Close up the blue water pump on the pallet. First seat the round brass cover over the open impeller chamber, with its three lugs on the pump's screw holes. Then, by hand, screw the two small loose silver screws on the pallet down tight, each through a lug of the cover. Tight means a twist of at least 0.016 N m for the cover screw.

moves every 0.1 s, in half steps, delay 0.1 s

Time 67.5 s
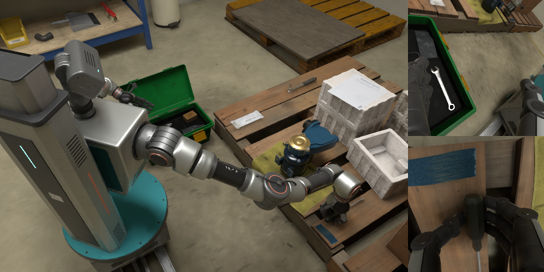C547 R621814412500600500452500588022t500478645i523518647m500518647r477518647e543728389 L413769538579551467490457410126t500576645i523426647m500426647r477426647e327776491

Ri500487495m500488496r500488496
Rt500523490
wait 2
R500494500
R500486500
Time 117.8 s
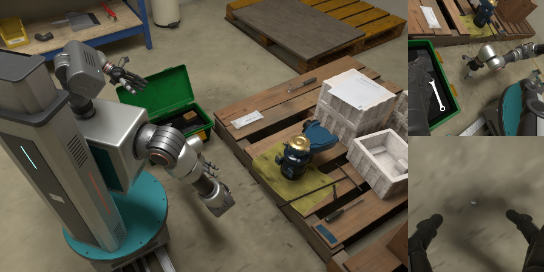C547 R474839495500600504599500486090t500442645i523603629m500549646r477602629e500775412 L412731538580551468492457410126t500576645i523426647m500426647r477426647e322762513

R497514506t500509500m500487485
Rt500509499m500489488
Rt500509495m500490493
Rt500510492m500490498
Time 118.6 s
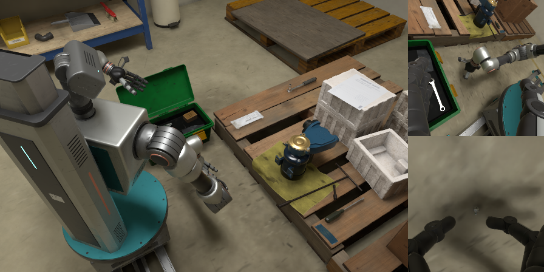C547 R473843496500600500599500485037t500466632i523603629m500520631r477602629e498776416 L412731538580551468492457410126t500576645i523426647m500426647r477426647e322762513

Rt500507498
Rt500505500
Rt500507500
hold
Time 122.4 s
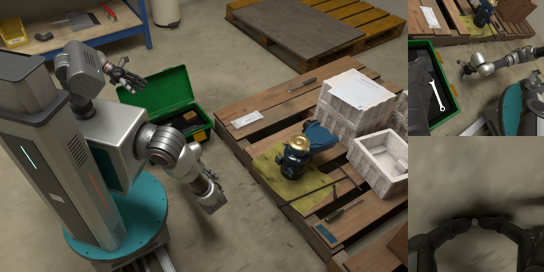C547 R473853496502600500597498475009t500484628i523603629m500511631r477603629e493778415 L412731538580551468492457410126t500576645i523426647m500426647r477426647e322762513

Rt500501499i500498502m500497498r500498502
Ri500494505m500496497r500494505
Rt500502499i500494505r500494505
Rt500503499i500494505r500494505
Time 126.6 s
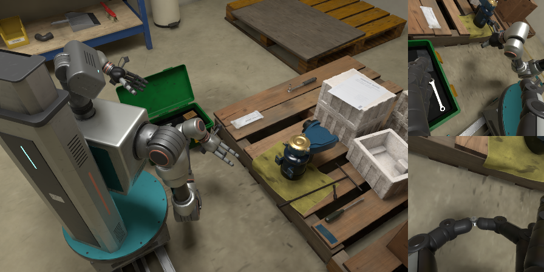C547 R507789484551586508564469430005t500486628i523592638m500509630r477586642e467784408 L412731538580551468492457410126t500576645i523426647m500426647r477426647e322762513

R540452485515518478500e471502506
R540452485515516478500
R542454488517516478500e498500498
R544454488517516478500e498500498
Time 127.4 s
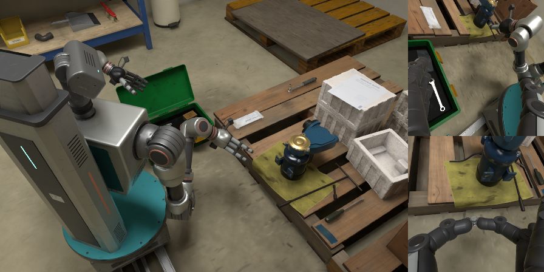C547 R527768477575565512536475410005t500486628i523592638m500509630r477586642e461784410 L412731538580551468492457410126t500576645i523426647m500426647r477426647e322762513

R562462489521512479500e532498486
R568466491521512481500e536498485
R574470494521510481500e536496487
R581478497521508481500e536496485
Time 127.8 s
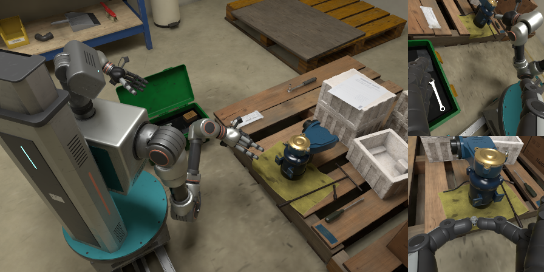C547 R540759475585551513524485404005t500486628i523592638m500509630r477586642e468784408 L412731538580551468492457410126t500576645i523426647m500426647r477426647e322762513

R585488500521508483500e536496485
R587492502518506484500e538494487
R587496502514504486500e540492491
R583504502e541490496
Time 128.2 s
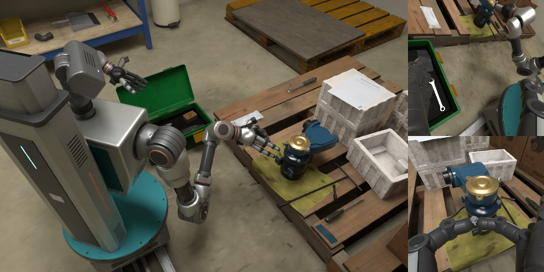C547 R559755475592537515517497401005t500486628i523592638m500508630r477586642e476783406 L412731538580551468492457410126t500576645i523426647m500426647r477426647e322762513

R579512501e543490498
R564516501502500500500t500504498m500496499e535492499
R544516502e522494499
R522510501500500500500
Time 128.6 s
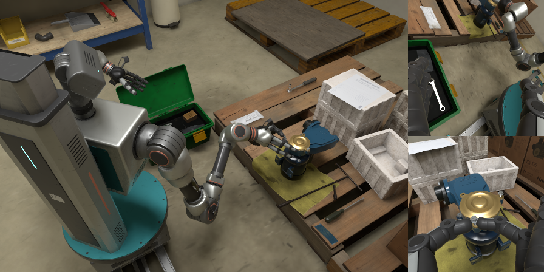C547 R576757475593534515516501401005t500486628i523592638m500509630r477586642e485781406 L412731538580551468492457410126t500576645i523426647m500426647r477426647e322762513

Rt500502500m500496498r500500499
Rm500496498
Rt500503502i500511491m500499501r500518487
hold
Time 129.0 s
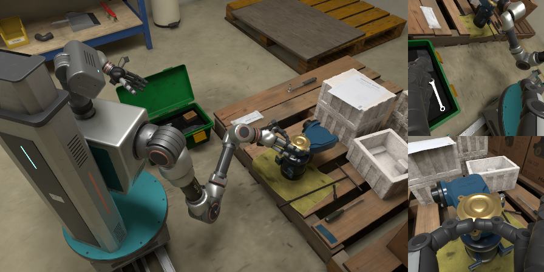C547 R579758475593534515515501401000t500489627i523592638m500504629r477585642e486780406 L412731538580551468492457410126t500576645i523426647m500426647r477426647e322762513

Rt500504501r500513490
Rt500501500
Rt500502498i500499500m500495497r500499501
Rt500503498i500495504m500493496r500497503
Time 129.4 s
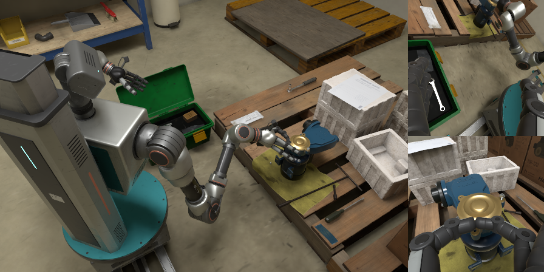C547 R579758475593534515516501401000t500491629i523602630m500506631r477601631e486780406 L412731538580551468492457410126t500576645i523426647m500426647r477426647e322762513

Ri500494505r500495504
R484496500498500502500i500494505r500494505
R444482498495502505500i500494505r500495504
R415476500479500509500i500493505r500496503e479506521
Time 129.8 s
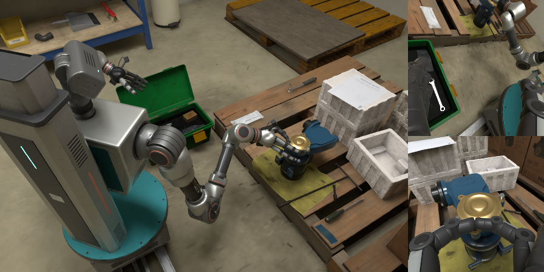C547 R577758475593534515516500401000t500491629i523596634m500505631r477596635e485781406 L412731538580551468492457410126t500576645i523426647m500426647r477426647e322762513

R420486511446488509500i500494504e512496518
R434500523420476507500i500497502r500498501e540490518
R448506527408468507500i500497502e553484524
R456510528406464509500i500497502r500498501e537488536
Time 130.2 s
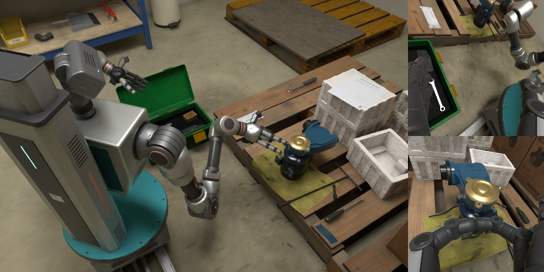C547 R561755478590543509525467409000t500491629i523590639m500505631r477591638e486780410 L412731538580551468492457410126t500576645i523426647m500426647r477426647e322762513

R460512527408462511500r500496502e492500557
R462512527409460513500r500495503e449508574
R466512528411458514500r500495503e433508577
R470516528413456514500r500495502e429504575
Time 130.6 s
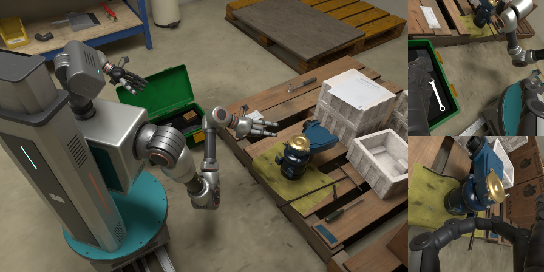C547 R551758483585553500548422461000t500491629i523587641m500504631r477587640e486780421 L412731538580551468492457410126t500576645i523426647m500426647r477426647e322762513

R472520526415454516500e427500571
R476522525415452518500r500498501e426494566
R483526524416450521500e426488564
R488530525418448521500e446486555
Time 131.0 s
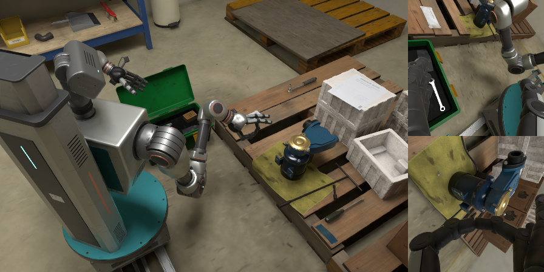C547 R545762489579560492559427533000t500491629i523587641m500504631r477583643e470780436 L412731538580551468492457410126t500576645i523426647m500426647r477426647e322762513

R493532523420448523500e474488539
R497534522422446525500e498490526
R501534520423444528500e500488526
R506534517423444528500e505488525
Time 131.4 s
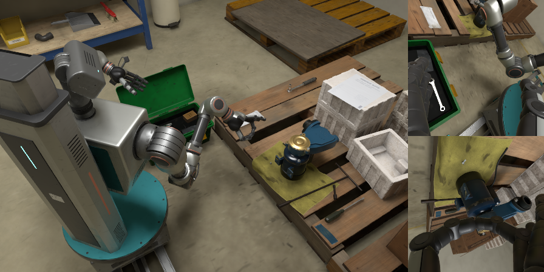C547 R543769494573566483543474586000t500491629i523587641m500504631r477582643e463777445 L412731538580551468492457410126t500576645i523426647m500426647r477426647e322762513

R508534515425442530500e507488525
R512534516429442532500e506488527
R514534516430442535500e512486528
R514534514430440537500e510484530
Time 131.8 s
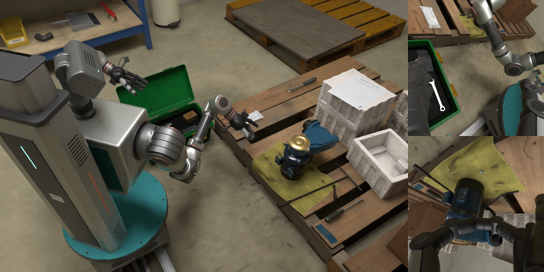C547 R545777497567570474501534594000t500491629i523587641m500504631r477582643e464774451 L412731538580551468492457410126t500576645i523426647m500426647r477426647e322762513

R514536512432440539500e517486525
R516536514436440541500e516484527
R519538511437438544500e523484521
R519538509439438546500e524484519
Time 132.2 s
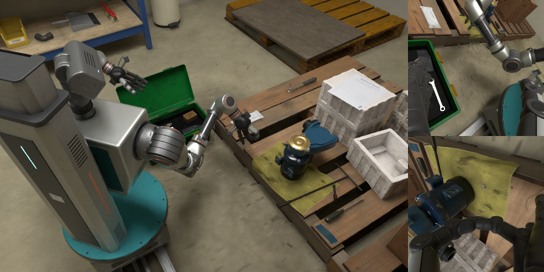C547 R548785500559573465450567555000t500491629i523587641m500504631r477582643e468771457 L412731538580551468492457410126t500576645i523426647m500426647r477426647e322762513

R521540507441438546500e525482520
R522542503443438548500e534486515
R527542496444438551500e546488506
R532542488446436553500
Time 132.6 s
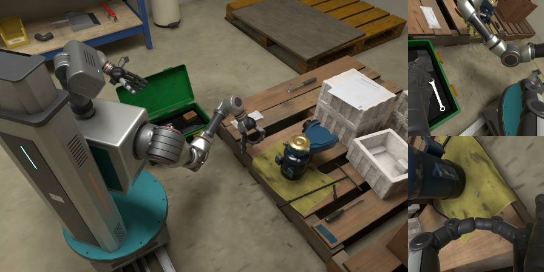C547 R553794501550575456415553493000t500491629i523587641m500505631r477582643e474767461 L412731538580551468492457410126t500576645i523426647m500426647r477426647e322762513

R535542479448438557500
R541544467457448550500
R547544452473472531500
R548542446488494514500
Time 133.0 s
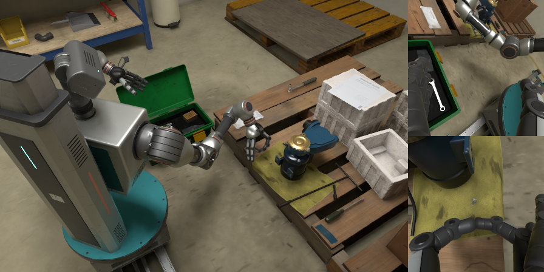C547 R562805495541574447420501440000t500491629i523587641m500504631r477582643e488765459 L412731538580551468492457410126t500576645i523426647m500426647r477426647e322762513

R541534453
R529524468
R512512484
hold
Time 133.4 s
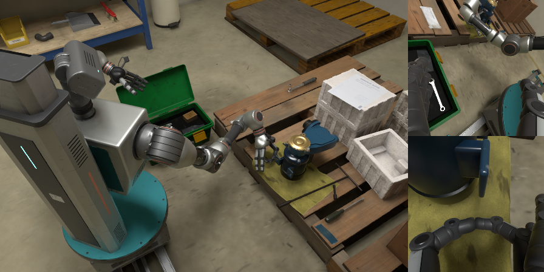C547 R569811486538574444420496440000t500491629i523587641m500504631r477582643e492765456 L412731538580551468492457410126t500576645i523426647m500426647r477426647e322762513

hold
hold
R505506493
R508512487500500502500
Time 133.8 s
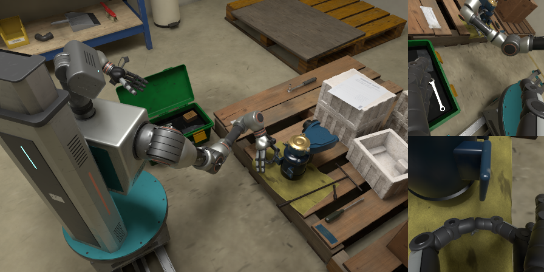C547 R569812486538574445420496440000t500491629i523587641m500504631r477582643e492766455 L412731538580551468492457410126t500576645i523426647m500426647r477426647e322762513

R508516487
R505518493
R500518498
R498514502
